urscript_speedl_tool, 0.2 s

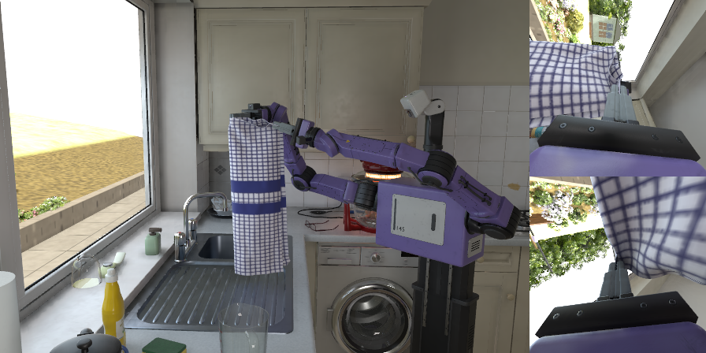R -109 35 1574, -74 6 -67, 67 1 -74, 2. L 45 60 1538, -86 -25 44, 27 -96 -4, 3. Camera 634, 0 15 99, 100 0 0

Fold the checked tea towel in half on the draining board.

speedl(in_tool([0.000, 0.000, 0.000, 0.00, 0.00, 0.00]), a=5) # right
rq_move(249) # right
speedl(in_tool([0.000, 0.000, 0.000, 0.00, 0.00, 0.00]), a=5) # left
rq_move(252) # left
